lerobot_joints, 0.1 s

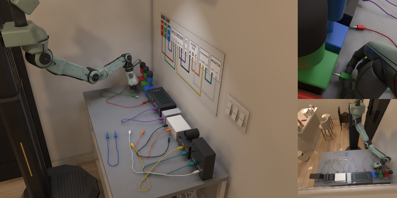R joints -31 48 51 -20 -102 130, 716 291 825, 25 30 -92, -12 -93 -34, 1, tips 21 41 128, 27 68 131, 8 54 75, -14 52 67. Torso joints 589. Base. Camera 211 -1566 1894, 26 81 -52, 95 -32 -1
{"j1.pos": -30.7, "j2.pos": 47.6, "j3.pos": 51.3, "j4.pos": -20.5, "j5.pos": -101.5, "j6.pos": 130.4, "grip.pos": 1, "thumb_x.pos": 21.4, "thumb_y.pos": 40.6, "thumb_z.pos": 127.8, "index_x.pos": 27.0, "index_y.pos": 67.9, "index_z.pos": 131.0, "middle_x.pos": 8.2, "middle_y.pos": 53.9, "middle_z.pos": 75.4, "ring_x.pos": -13.7, "ring_y.pos": 52.1, "ring_z.pos": 67.5, "t1.pos": 588.8, "forward.pos": 0.0, "left.pos": 0.0, "turn_left.pos": 0.0}

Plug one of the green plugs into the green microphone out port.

{"j1.pos": -30.5, "j2.pos": 48.5, "j3.pos": 49.6, "j4.pos": -20.4, "j5.pos": -100.6, "j6.pos": 130.6, "grip.pos": 0, "thumb_x.pos": 24.5, "thumb_y.pos": 56.2, "thumb_z.pos": 120.2, "index_x.pos": 27.5, "index_y.pos": 51.8, "index_z.pos": 121.0, "middle_x.pos": 8.2, "middle_y.pos": 53.4, "middle_z.pos": 76.2, "ring_x.pos": -13.7, "ring_y.pos": 52.2, "ring_z.pos": 67.5, "t1.pos": 588.8, "forward.pos": 0.2, "left.pos": 0.0, "turn_left.pos": 0.0}
